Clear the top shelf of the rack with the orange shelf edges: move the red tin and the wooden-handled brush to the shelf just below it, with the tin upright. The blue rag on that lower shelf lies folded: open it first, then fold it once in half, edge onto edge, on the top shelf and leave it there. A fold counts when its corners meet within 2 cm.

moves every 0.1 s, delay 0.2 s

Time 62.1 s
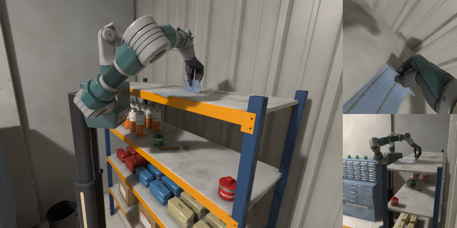C513 R529510469501600502563498578000t515537626i522552626m504552627r488547622l472549609e485479375

R514508518
R509508512
R504505506
R501502502
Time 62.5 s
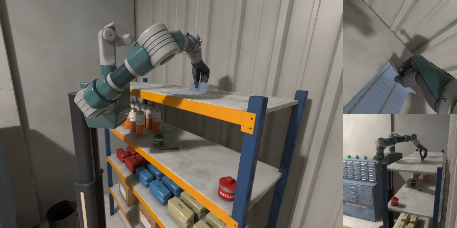C513 R537513477500600500563500578000t515537626i522552626m504552627r488547622l472549609e489479383

R499500501
hold
hold
hold
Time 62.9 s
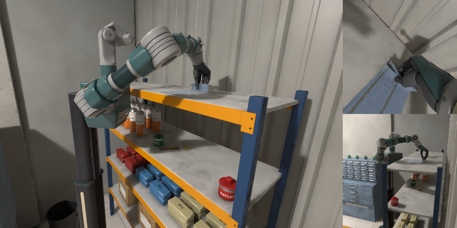C513 R538515478500600500563500578000t515537626i522552626m504552627r488547622l472549609e490480384

hold
Rr500501500
Rt501518493i498495497m500497497r499506501l499505501
Rt500501497i499507499m500510499r499513501l499514501
Rt500489499i499510499m500515499r499523502l500522501
Rt500485500i500515500m500513499r500516499l500517500
Ri500513500m500511499r501510499l501507499
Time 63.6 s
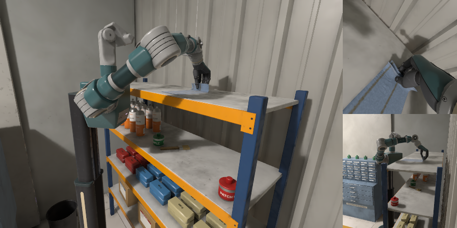C513 R538515478500600500563500578006t515537624i521557625m504559626r487559623l471561611e490480384

Rt500494500m500505500r501503499l501503499
Ri500503500l501502499
hold
hold
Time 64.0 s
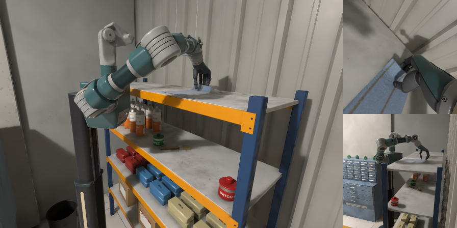C513 R538515478500600500563500578030t515524625i521570625m504569625r488569622l472570610e490480384

Ri500499500
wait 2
R498489501500502500500r500501500
R497478501500505500500t500498500i500502500m500502500r500503500l500502500
R494475500500510500500
R492481499500515500500t500497500i500503500m500503500r500503500l500503500
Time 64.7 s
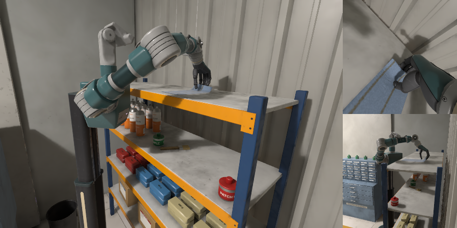C513 R538513478500600500564500577030t515524624i521569625m504570626r488569622l472572609e490479385

R491487498500518500500e483479504
R492493497499518500500t500498500i500503500m500502500r500502500l500503500
R492497498499518500500t500498500m500502500
R492499498500519500500t500498500i500502500m500502500r500502500l500502500
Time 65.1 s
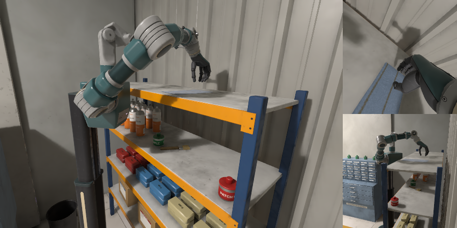C513 R535505476500600500580500560036t515521624i521572625m504573626r488573622l472575609e482469387

R492499498500519500500t500497500i500502500m500502500r500502499l500502500
R491498498500518499500i500502500m500502500r500503499l500502500
R491498498500518500500t500497500i500503500m500503499r500503500l500503500e485486511
R491498498499518500500
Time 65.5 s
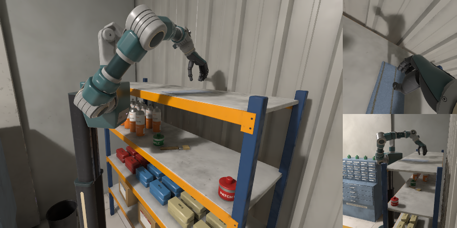C513 R533504475500600500593500536041t515519624i521575625m504575626r488575622l472577609e477464389

R492499498499518500500t500497500i500503500m500503500r500503500l500503500
R492499498500518500500
R492499498500519500500t500497500i500503500m500503500r500503500l500503500
R491499497499519500500m500502500
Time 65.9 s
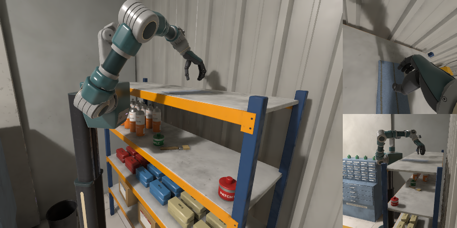C513 R529503473500600500599500510047t515516624i521578625m504578625r488579622l472581609e471458394

R491498498499518500500t500497500i500503500m500503500r500503500l500503500
R491498498500518500500
R492499498500518500500t500496500i500503500m500503500r500503500l500503500e500498511
R492499497500518500500t500498500e506502510
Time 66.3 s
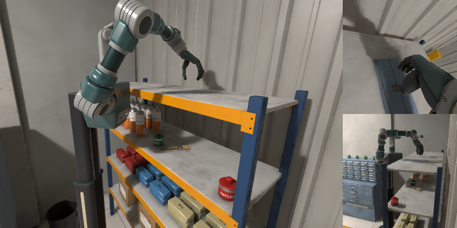C513 R527503472500600500599500486052t515514624i521580625m504581625r488581622l472583609e467456399

R493499497500518500500t500496500i500503500m500503500r500503500l501503500
R492499497500518500500t501498500r500502500
R491499498499519500500t501497500i500503500m500503500r500503500
R490499498499519501500l500501500
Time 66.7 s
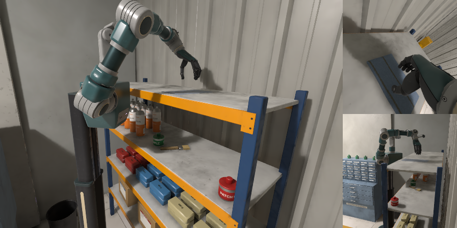C513 R524503470500600500592500460058t514511624i521583625m504583625r488584622l472587609e467455403

R491499498500518500500t500497500i500503500m500503500r500503500l500502500e501501512
R492499497500518500500e507504508
R493499496500517500500t500497500i500503500m500503500r500503500l500502499e511506507
R493499497500515501500e511507506
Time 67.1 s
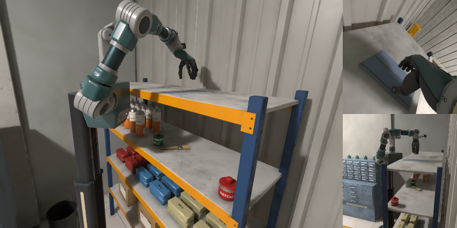C513 R520502469500600500578500437064t515508624i521586625m504586625r488587622l472589609e466454409

R495499499500509501500t500498500e507505504
R497499501500504500500e503502502
Rl499504499
R498500500
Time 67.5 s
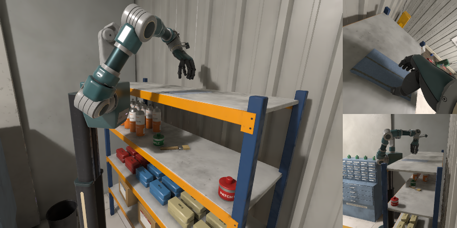C513 R518502467500600500562500422069t515505624i521589625m504589625r487590622l473588610e469456411

hold
hold
R499500501t500498500i499503500m500495499r500499500
Rt500493501i497508501m500478491r500484496l501492502
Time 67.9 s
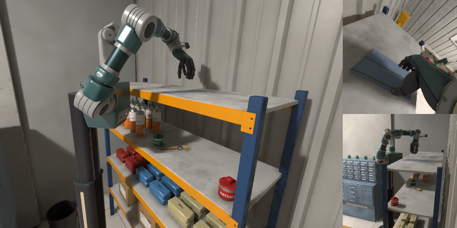C513 R518502467500600500562500422070t515505624i521589625m504589625r487590622l472591608e469456411

Rt500487500i496513500m502458469r501459480l504466498
Rt500486498i495512498m502461455r502453455l507448478
Ri497508498m503477460r503469451l506457454
Rr501489468l502480457
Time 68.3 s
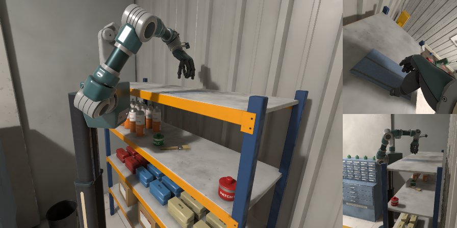C513 R518502467500600500562500422069t515497625i519598626m504566615r487572617l474580611e469456411

Rm500499492r501499490l500499473
Rr500500498l500502493
Rt500499500r500500498l501500498
Rr500500496l500501497
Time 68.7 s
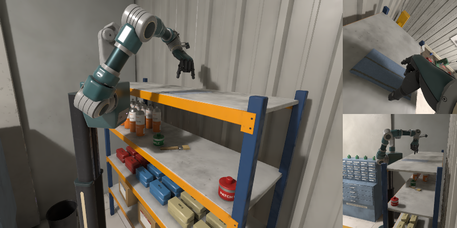C513 R518502467500600500562500422070t515489623i516605624m506543575r490540570l478538564e469456411

Rr500500498l500500498
Rr500500498
Rt500503501i499498501r500500499l500500499
R499503500e505503498
R499506500t500503501i499497501e509506496
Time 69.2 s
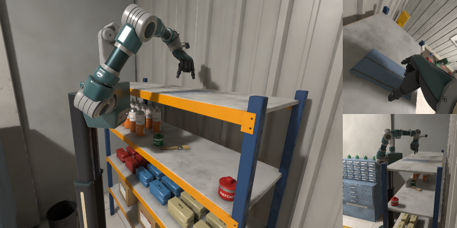C513 R518502467500600500562500422071t515488623i515605624m506543574r490540567l479539560e469456411

R500508500500499500500t500502501i500497501e511507496
R500508500t500505501i500492502m500500499r500500499e509506497
R499507500t500503501i500496501m500501500e506504498
R499507500t500505500i500497500
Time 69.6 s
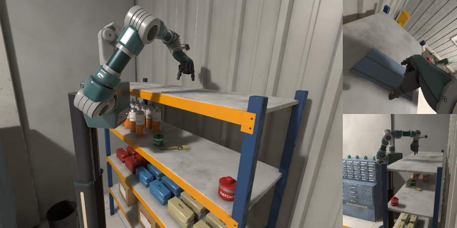C513 R519504467500600500563500422066t515491624i515601625m506543574r490540566l478539559e472458410

R499507500t500504500i500498499
R500507500
R500507501t500503500i500497500m500499500
R500507501t500504500i500495500
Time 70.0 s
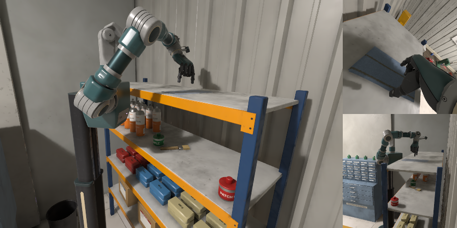C513 R519508467500600500563500422057t515498625i515595625m506544574r490540566l478539559e474460409

R499508500i500495500
R499507500t500506500i500496500
R500507500t500503500i500496500
R500507500500499500500t500506500i500495500
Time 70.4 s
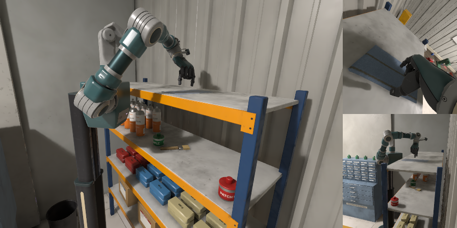C513 R519511467500600500563500422050t515501625i515590625m506543574r490540566l478539559e475460409

R499507500t500503500
R499507500t500506500i500495500
R499507500t500503500i500495500
R499508501i500495500
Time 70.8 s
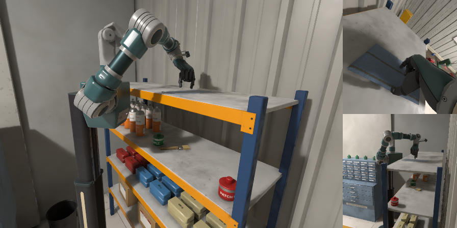C513 R520514466500600500563500423042t515507625i515585625m506543574r490540566l478539559e476461408

R499509501t500502500
R499508501t500502500i500498500
Rt500503500
Rt500503500
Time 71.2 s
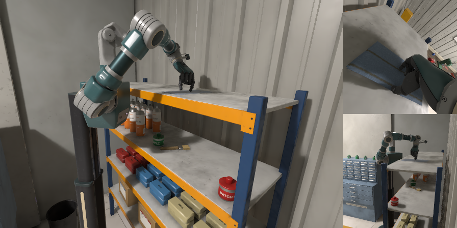C513 R520517466500600500563500423037t515510625i515580625m506543574r490540566l478539559e477462408

Rt500504500
Rt500501500i500498500
Rt501509499i501490499m500500498r500500499l501500499
R499502501t501516498i502483497m500500497r500500497l501500497
R499503501t501518498i502482497
Rt500511499i500490499m500500497r500500497
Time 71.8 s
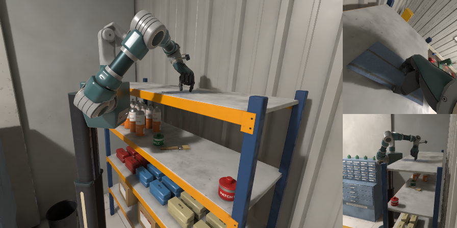C513 R520518466500600500563500423030t515514624i515574625m506543573r490540565l479539559e478462408

Rt499492501i498513502m500500502r500500502l500500502
Rt499485502i498518503r500500502l500500502
Rt499482501m500500502r500501503
Rt500484501i500510500m500501502l500500501
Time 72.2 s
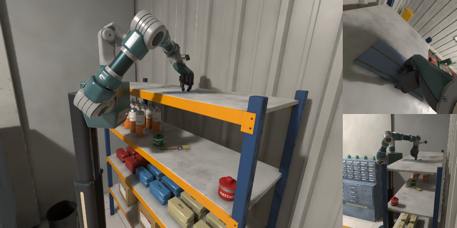C513 R520518466500600501563500423012t516527623i516564624m506543571r490540563l479539557e478462408

Rt500485501i500509500r500500501l500500501
R499500501500500500500t500498500
Rt500505500i500505500
Rt500507500
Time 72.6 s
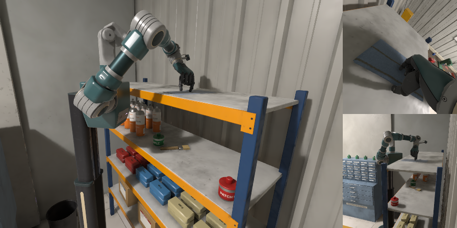C513 R520518466500600500563500423039t515507625i515580625m506544574r490540566l479539559e478462408

hold
Ri499500500
R498500501
R498502501i500498501
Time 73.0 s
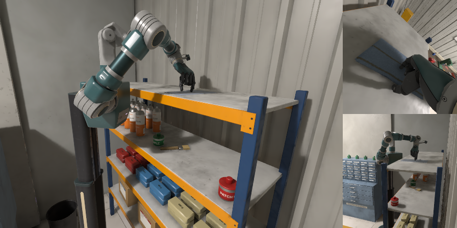C513 R520518466500600500563500423035t515514625i515583625m506544575r490540566l478539559e478462408

R499503501
Ri500497501
Ri500496500
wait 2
Rt500504500i501496500
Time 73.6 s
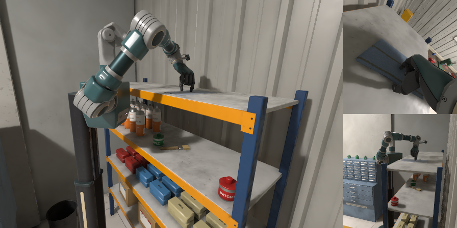C513 R520518466501600500563500423034t515514625i514582626m506544575r490540566l478539559e478462408

Ri501495500
Rt500504500
Rt500504500
Rt500504500i500495500
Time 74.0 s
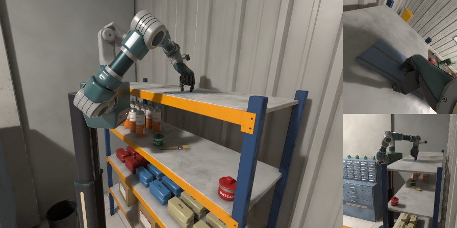C513 R520518466501600500563499423029t515517625i515580626m506544575r490540566l478539559e478462408

Rt500504500i500495500
Rt500504500i500495500
Rt500505500i500494500
Rt500505500
Rt500505500i501494500
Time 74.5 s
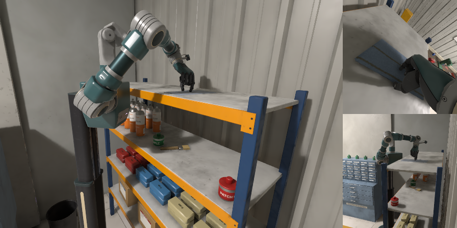C513 R520518466501600500563500423024t515522625i514577626m506544575r490540566l478539559e478462408

Rt500505500i501493500
Rt500506500
Rt500506500i500493500
Rt500505499i500493499
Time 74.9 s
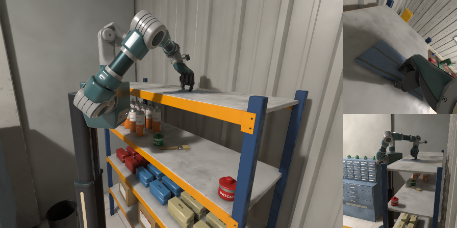C513 R520518466501600500563500423016t515528625i515573626m506544574r490540566l478539559e478462408

Rt500506499i500492499
Rt500506499i501492499
Rt500504500
Rt500503500i501495500
